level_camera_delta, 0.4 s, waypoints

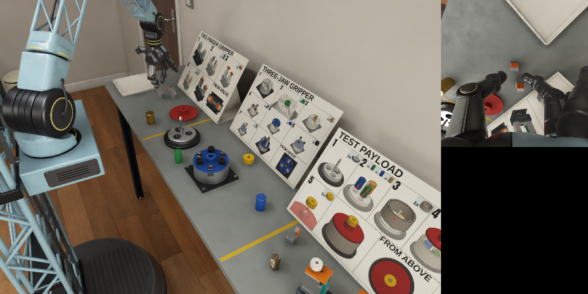R -289 695 1425, 0 100 1, 36 0 93, 30, tips 0 -28 176, 30 125 157, 0 26 178, -30 123 159. Camera 784, 0 61 79, 100 0 0

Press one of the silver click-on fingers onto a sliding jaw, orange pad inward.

R501528500t500500500i500500500m500499499r500503497
